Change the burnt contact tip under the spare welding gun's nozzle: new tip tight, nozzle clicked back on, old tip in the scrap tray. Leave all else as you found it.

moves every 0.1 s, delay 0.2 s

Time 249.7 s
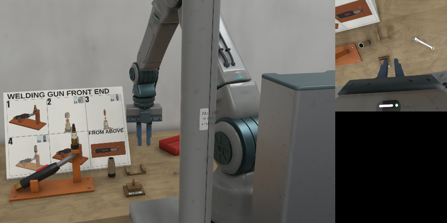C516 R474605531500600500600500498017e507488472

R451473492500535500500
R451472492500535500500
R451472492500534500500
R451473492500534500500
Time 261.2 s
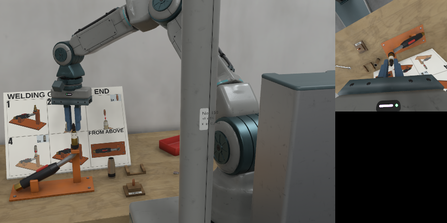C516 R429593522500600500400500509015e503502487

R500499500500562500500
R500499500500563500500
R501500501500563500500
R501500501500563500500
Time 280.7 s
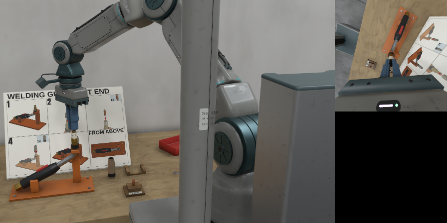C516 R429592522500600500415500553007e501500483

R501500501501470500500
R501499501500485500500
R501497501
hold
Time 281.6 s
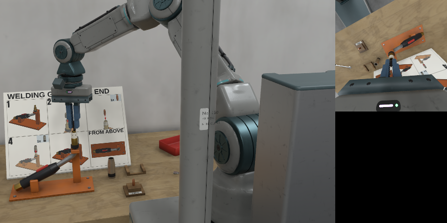C516 R429591522500600500400500506007e504501487

R507484506500502500500
R515491512500504500500
R526502521500507500500
R533512528500509500500
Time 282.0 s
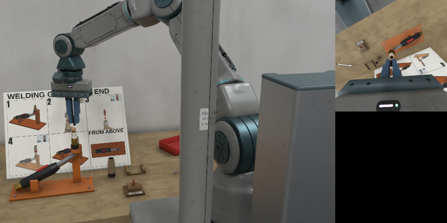C516 R432586524500600500400500509007e506499486

R539517534500511500500
R541519536500511500500
R542519535500511500500
R542520535500511500500
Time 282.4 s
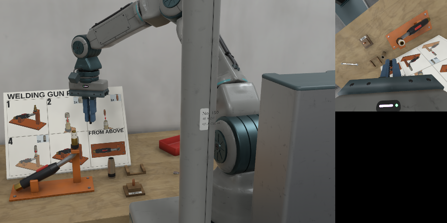C516 R444591536500600500402500521007e513500490

R541519536500511500500
R542519536500512500500
R541519535500512500500
R541520535500511500500
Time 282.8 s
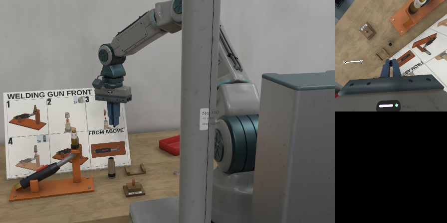C516 R463600553500600500408500538007e520505497

R541519536501511500500
R542519536501511500500
R541519535500511500500
R541519535500511499500
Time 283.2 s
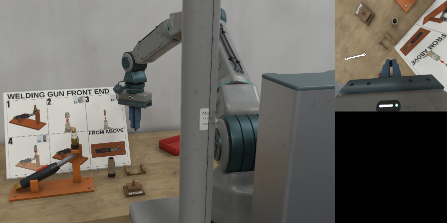C516 R477607567500600500414500551007e526512504

R541520536500511500500
R542519535501512500500
R542519535501512500500
R540519535501511500500
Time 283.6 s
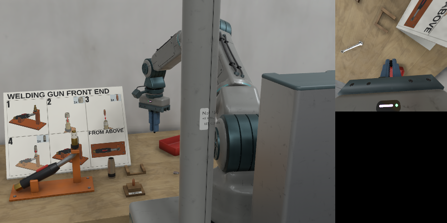C516 R493615582500600499423500564007e531523511

R538518533500510500500
R534516529500509500500
R525512522500507500500
R516508514501504499500
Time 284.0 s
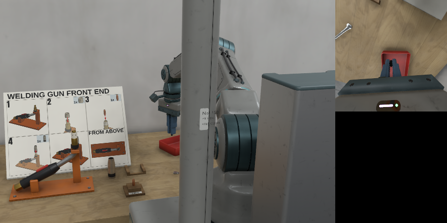C516 R510623598499600499435500576007e534539517

R507503507501502499500
hold
hold
hold
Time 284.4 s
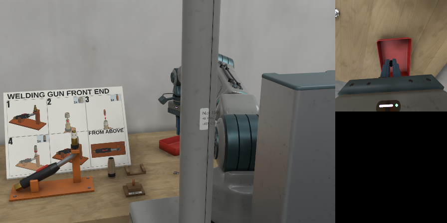C516 R514625602500600500438500579007e534545519

R500500500
hold
R500506500
R500517500
R501525500
R501525500
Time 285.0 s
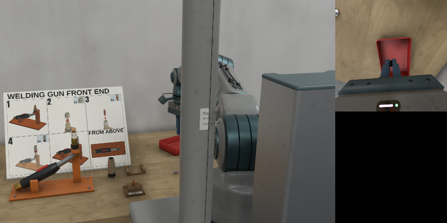C516 R514628602500600500438500579007e534547519

R500520500
R500514500
R500509500500500500514
R500504500500500500513
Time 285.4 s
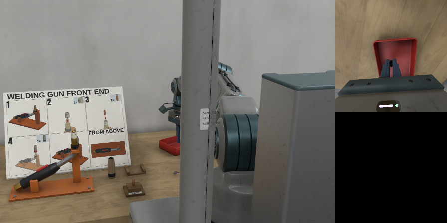C516 R514637602500600500438500579007e533552520

hold
hold
hold
hold
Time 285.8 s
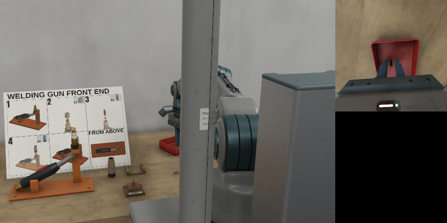C516 R514638602500600500438500579020e533553520

R500488500
R500477499
R496473491
R491478481500499500503
R483485469
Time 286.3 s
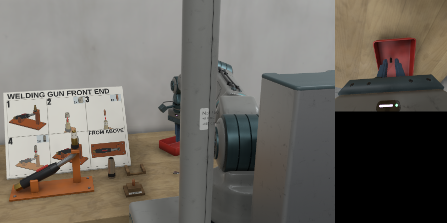C516 R514631601500600500438500579020e534546519

R478491459500498500496e506452484
R475496452499498500500e503455482
R474496450499498500500
R473497449499498500500
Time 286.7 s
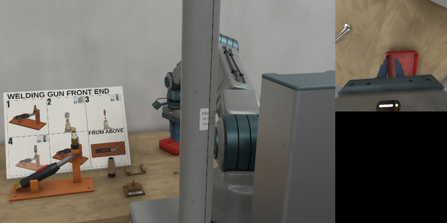C516 R507627585500600501436500577018e536527513

R473497449500498500500
R474497449500498500500
R474496450499498500500
R474496450499497500500
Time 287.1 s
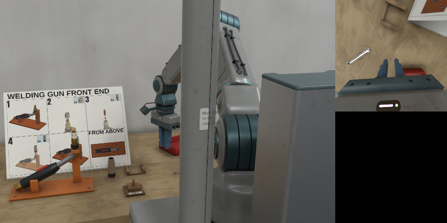C516 R497625564500600501434499575018e533512504

R474496450
R474496449499498500500
R474497450499498500500
R474497450499497500500
